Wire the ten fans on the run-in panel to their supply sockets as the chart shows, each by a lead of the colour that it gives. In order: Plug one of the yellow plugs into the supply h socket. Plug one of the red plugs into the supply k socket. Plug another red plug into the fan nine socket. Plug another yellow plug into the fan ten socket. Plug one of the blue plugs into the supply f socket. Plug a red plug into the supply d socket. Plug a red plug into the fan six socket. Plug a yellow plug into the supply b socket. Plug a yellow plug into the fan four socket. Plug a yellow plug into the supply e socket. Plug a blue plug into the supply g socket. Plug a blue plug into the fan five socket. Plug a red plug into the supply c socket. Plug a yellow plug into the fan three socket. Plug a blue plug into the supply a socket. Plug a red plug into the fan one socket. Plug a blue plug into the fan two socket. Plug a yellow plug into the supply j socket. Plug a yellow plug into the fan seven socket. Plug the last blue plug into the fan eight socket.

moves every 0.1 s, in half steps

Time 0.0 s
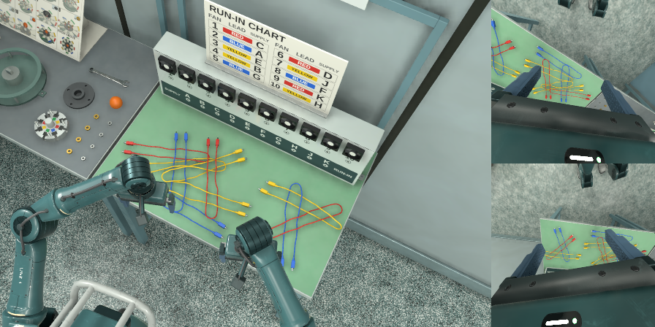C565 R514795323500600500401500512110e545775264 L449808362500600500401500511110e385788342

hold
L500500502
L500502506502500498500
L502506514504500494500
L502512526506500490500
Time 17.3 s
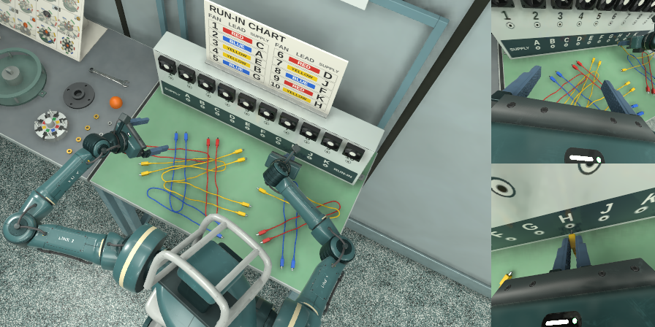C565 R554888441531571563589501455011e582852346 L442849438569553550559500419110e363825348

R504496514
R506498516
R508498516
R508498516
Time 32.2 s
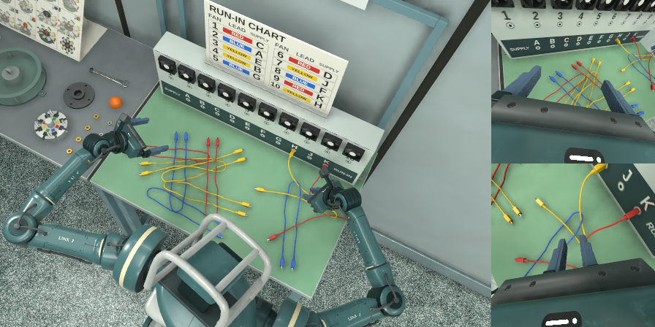C565 R567879402461583540572500569024e612847311 L442849438569553550559500419110e363825348

R482504462502444502500
R482504462504444506500
R482504462504446508500
R480504462502446508500
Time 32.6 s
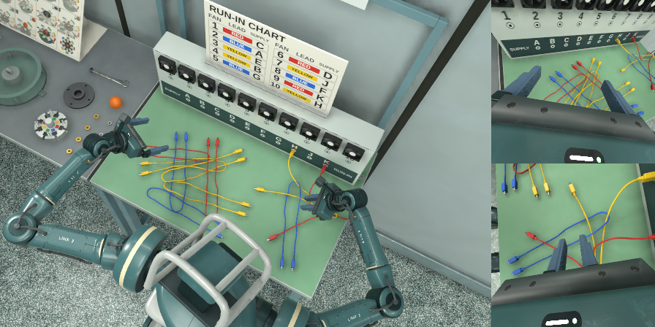C565 R563880394446581523538500592024e612849310 L442849438569553550559500419110e363825348

R480502462502446510500
R480504462502448512500
R482506462502448512500
R482508462500446512500
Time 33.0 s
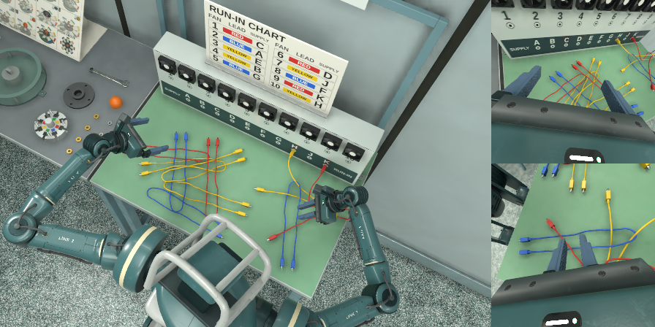C565 R558881384434575497495500600024e610852313 L442849438569553550559500419110e363825348

R482510460498446512500
R482518460498452508500
R480528464498464504500
R484526474498478502500
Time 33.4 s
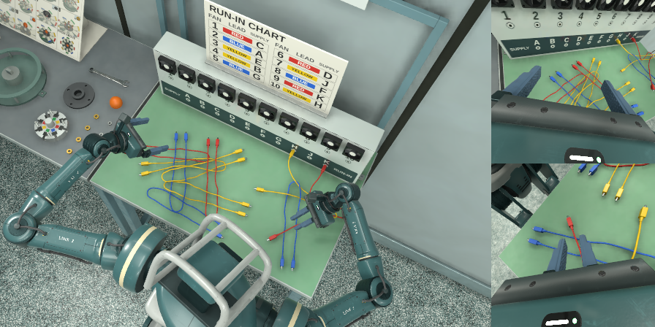C565 R555884377434571476466500594024e607855317 L442849438569553550559500419110e363825348

R492514488
hold
R500500500
hold
R488508496500498500500
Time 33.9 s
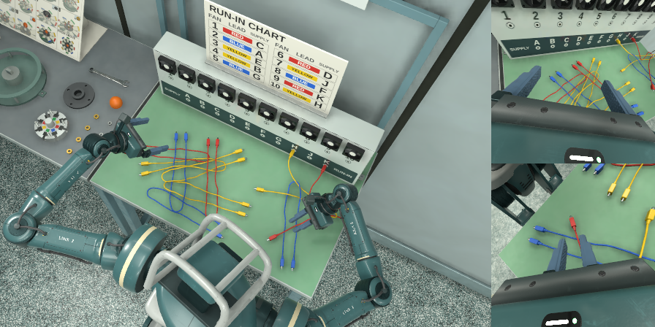C565 R554886375435571473462500593024e607855318 L442849438569553550559500419110e363825348

R464522486500490498500e496504504
R446534480502486498500
R444540480502484498500
R454542482500488498500
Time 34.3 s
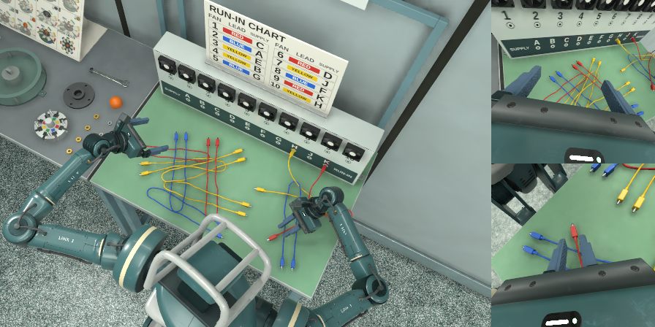C565 R544892372438572468454500589024e605858319 L442849438569553550559500419110e363825348

R466538486500492498500
R478528490
R488520494
R494510498500500500476
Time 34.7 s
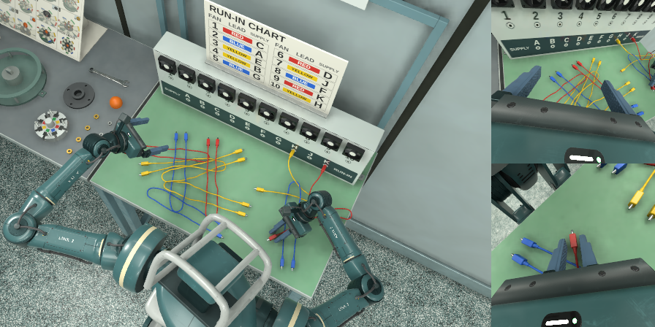C565 R539899370440573466451501587024e603861320 L442849438569553550559500419110e363825348

R498504498
hold
hold
hold
hold
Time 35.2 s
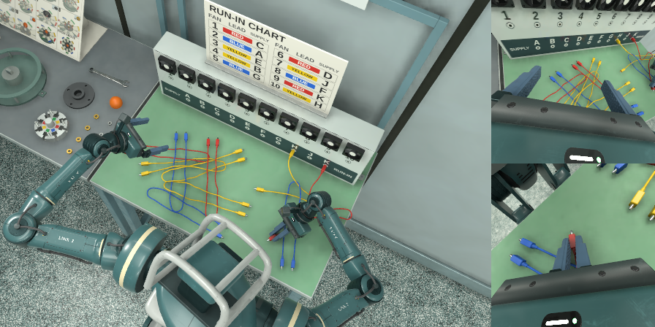C565 R538899369440572466451500587011e603861320 L442849438569553550559500419110e363825348

R500496500
R504482502
R508466512502510500500
R514456524502526498500
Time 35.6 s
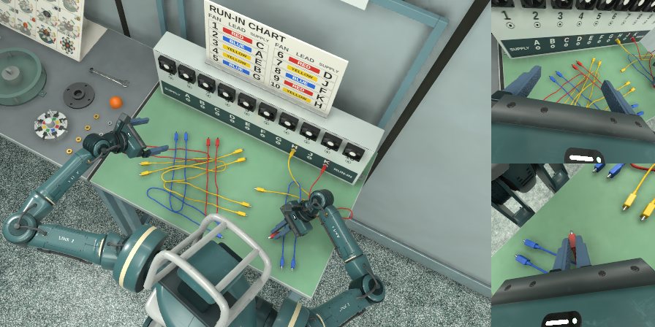C565 R540894371439573469456500590011e603860320 L442849438569553550559500419110e363825348

R518456532502540496500
R518464534502548494500
R518472534502550492500
R518474534502550490500
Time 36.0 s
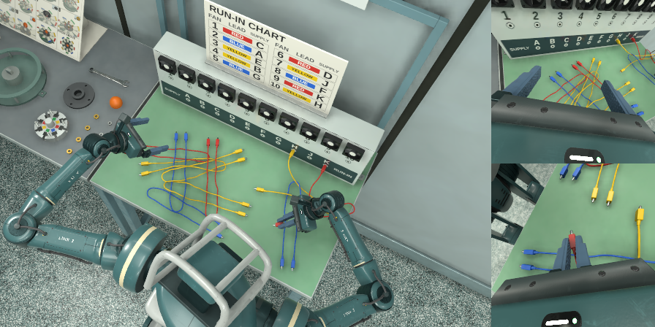C565 R543888378436576490485501599011e608856315 L442849438569553550559500419110e363825348

R520474534500550488500
R522478536500550488500
R524480538500550490500
R524480536498552492500
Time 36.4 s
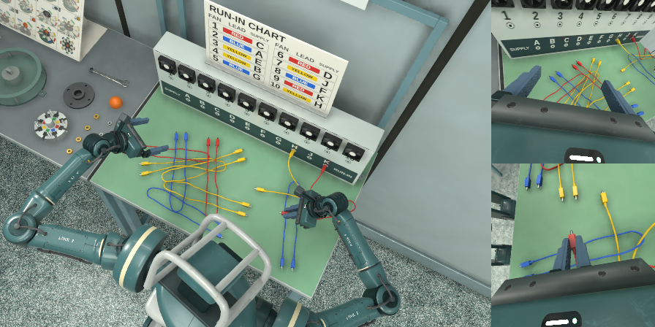C565 R548882386444581515527500596011e611852311 L442849438569553550559500419110e363825348

R522482532498546494500
R518486526498536496500
R512492516498524498500
R506496508500512498500
